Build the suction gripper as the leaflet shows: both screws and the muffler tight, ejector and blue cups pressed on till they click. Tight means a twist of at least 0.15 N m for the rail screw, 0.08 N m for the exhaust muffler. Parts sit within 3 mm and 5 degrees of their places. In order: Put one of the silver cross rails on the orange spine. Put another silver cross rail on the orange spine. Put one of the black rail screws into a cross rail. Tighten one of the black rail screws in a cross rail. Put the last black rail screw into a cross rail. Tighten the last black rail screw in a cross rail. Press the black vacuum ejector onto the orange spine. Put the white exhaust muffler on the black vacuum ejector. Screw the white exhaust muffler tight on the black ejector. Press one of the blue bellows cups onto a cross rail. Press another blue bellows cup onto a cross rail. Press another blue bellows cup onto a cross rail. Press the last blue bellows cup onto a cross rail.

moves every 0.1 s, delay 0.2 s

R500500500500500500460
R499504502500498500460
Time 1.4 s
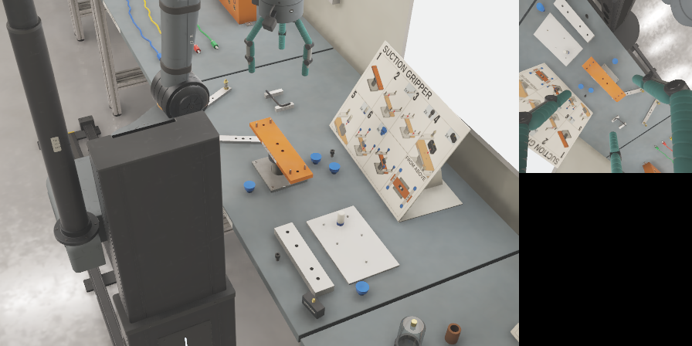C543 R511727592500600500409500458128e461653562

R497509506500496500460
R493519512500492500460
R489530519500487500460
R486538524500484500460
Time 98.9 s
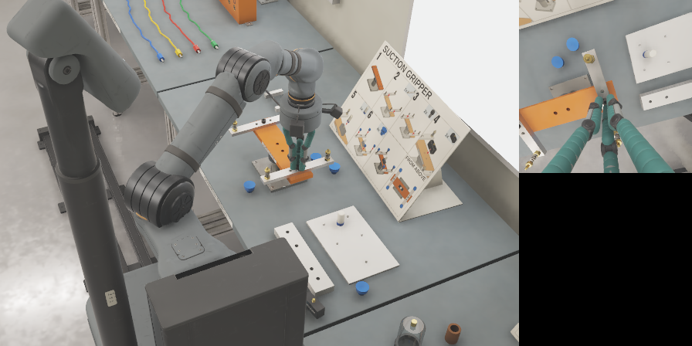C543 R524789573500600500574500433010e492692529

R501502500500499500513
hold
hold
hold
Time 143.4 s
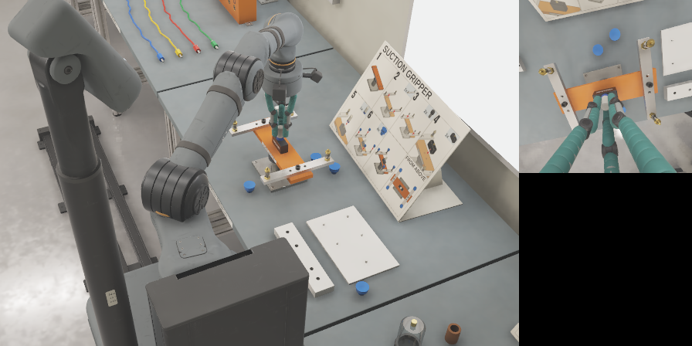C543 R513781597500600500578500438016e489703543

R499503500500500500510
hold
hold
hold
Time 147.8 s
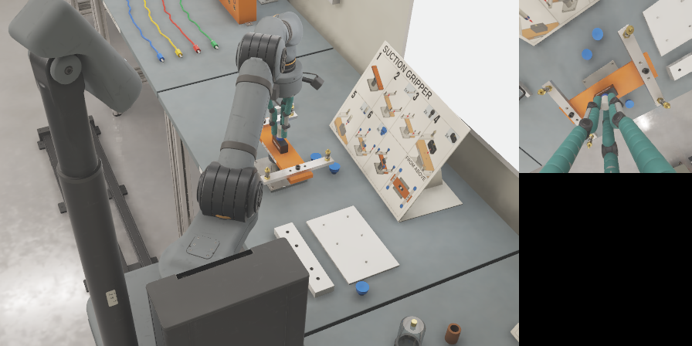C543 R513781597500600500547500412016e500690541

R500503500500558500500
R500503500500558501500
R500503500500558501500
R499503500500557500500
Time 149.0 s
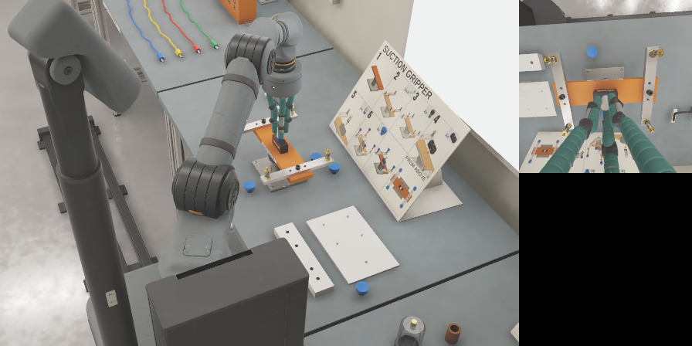C543 R513781597500600500416500554016e495691543

R500503500500557501500
R500503500500557501500
R499503500500558500500
R499503500500558500500
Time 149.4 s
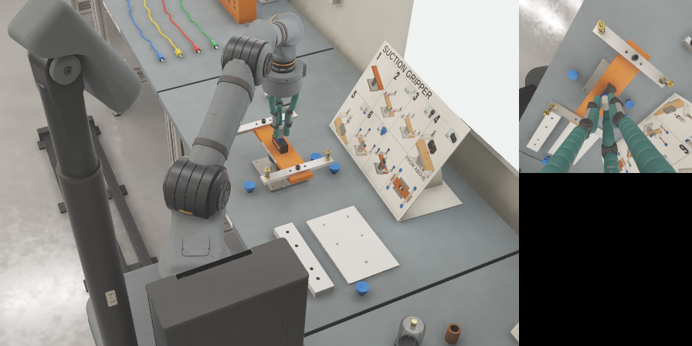C543 R513781597500600500488500599016e493693543

R499503500500557500500
R500503500500557500500e494512500
R500503500500558500500
R499503500500557500500
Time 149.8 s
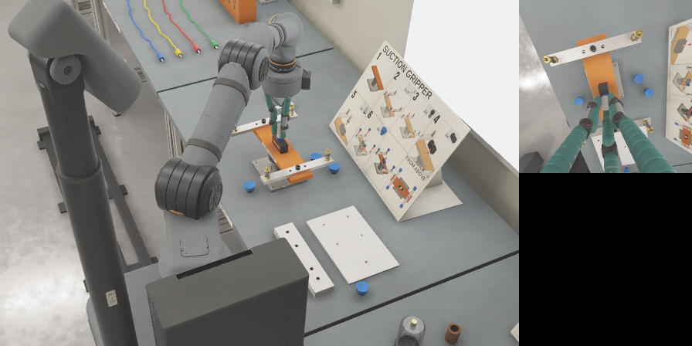C543 R513781597500600500568500573016e491696543

R500503500500557500500
R500503500500558500500
R500503500500557500500
R500503500500553500500
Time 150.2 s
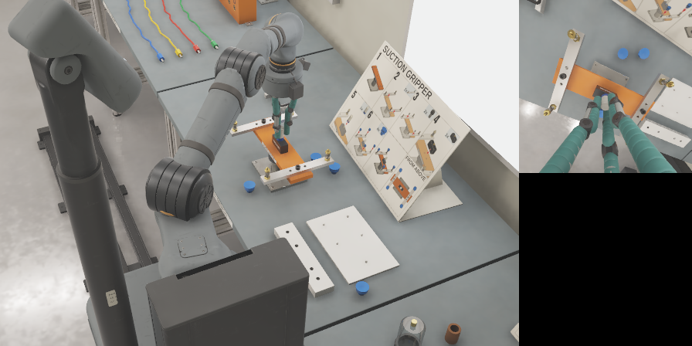C543 R513781597500600500600500493016e490700543

R500503500500533500500
R500503500500511500500
hold
R500503500500500500500
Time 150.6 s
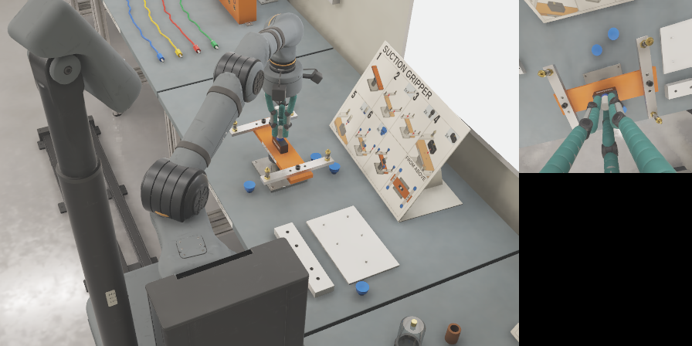C543 R513781597500600500578500437016e489703543

R500503500500500500510
hold
hold
hold
R500499500500496500500
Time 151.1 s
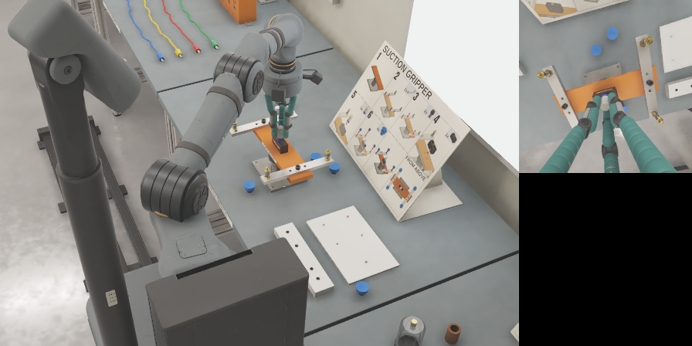C543 R513782597500600500577500436021e489704543

R500498500500476500500
R500498500500455500500
R500498499500446500500
R500499500500443500500
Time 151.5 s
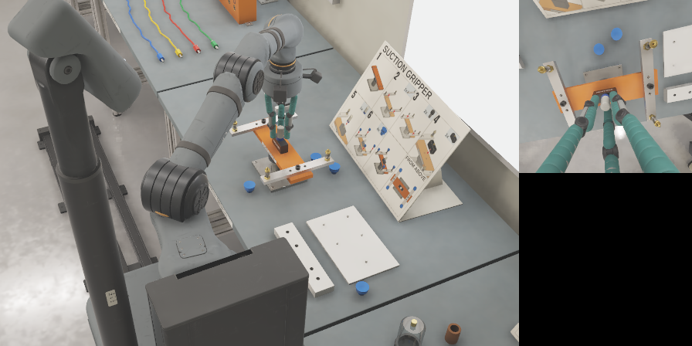C543 R513782597500600500586500450026e489703543

R500500500500443500500
R501500500500445500500
R500500500500444500500
R500500500500444500500
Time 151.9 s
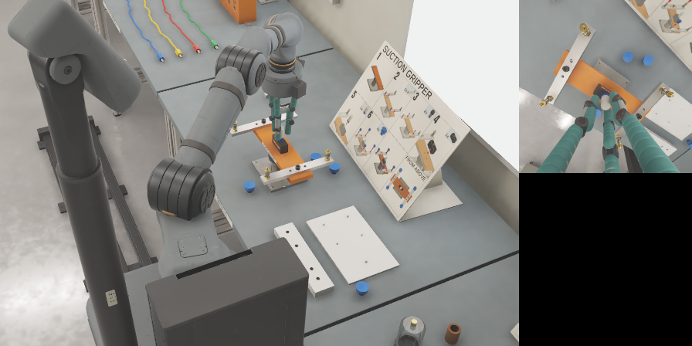C543 R513781597500600500595500531026e490698543

R500500500500444500500
R500500500500444500500
R500500500500444500500
R500500500500445501500
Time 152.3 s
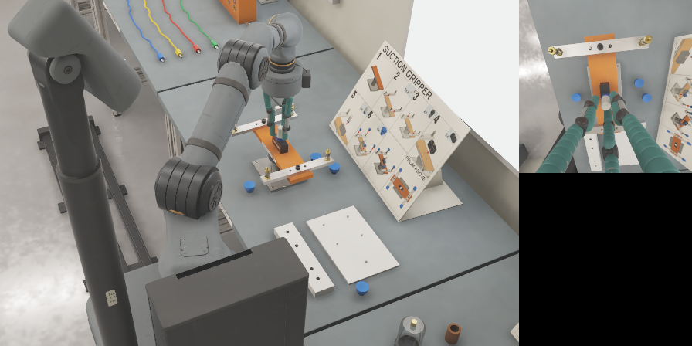C543 R513781596500600500538500592026e491695543

R500499500500445501500
R500500500500444500500
R500500500500444500500
R500500500500444500500
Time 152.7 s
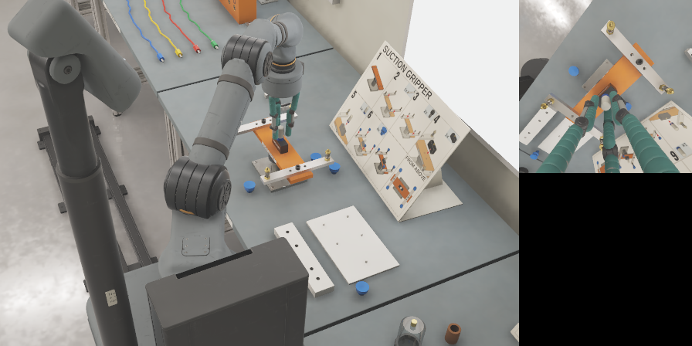C543 R513781596500600500455500589026e493692543

R500500500500445500500
R500500500500444500500
R500500500499444500500
R500500500499444500500
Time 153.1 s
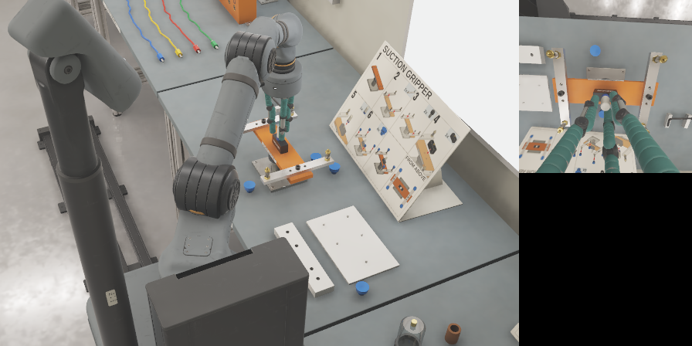C543 R513781597500600500403500525026e495690543

R500500500500444500500
R500500500500448500474
R500500500500468500500
R500500500500489500500
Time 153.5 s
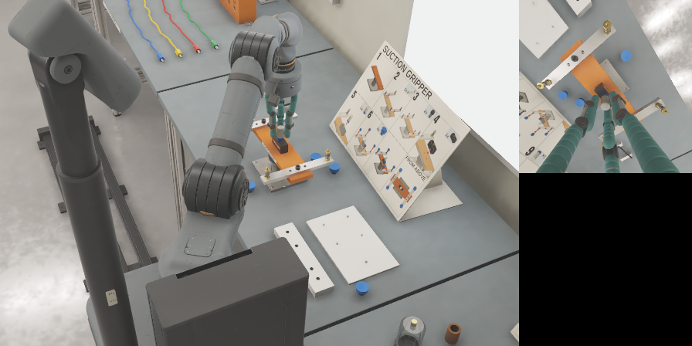C543 R513781597500600500418500442026e497690542

hold
hold
hold
hold
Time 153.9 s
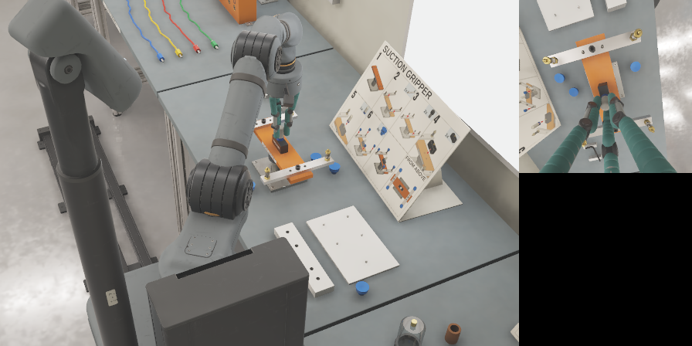C543 R513781597500600500439500421017e498689542

hold
hold
hold
R500501500500525501500
R500502500500550501500
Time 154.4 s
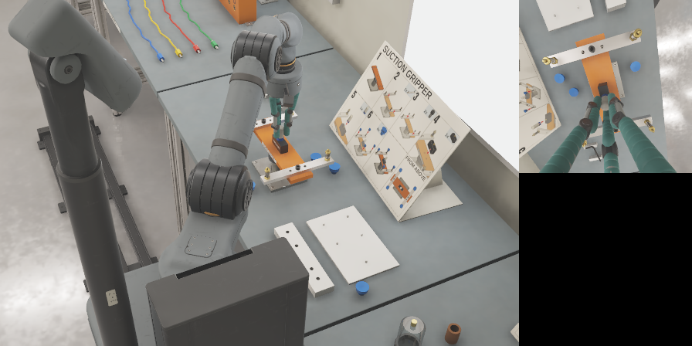C543 R513781597500600500438500421016e498689542

R500502500500557500500
R500502500500556500500
R500502500500555501500
R500502500500555501500
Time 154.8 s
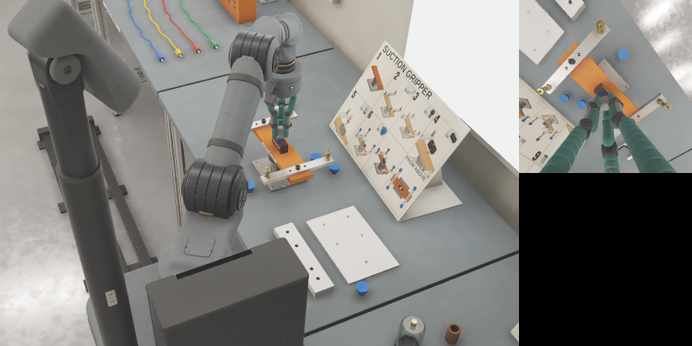C543 R513781597500600500405500469016e497690543

R500502500500556500500
R500502500500556500500
R500502500500555500500
R500502500500555500500
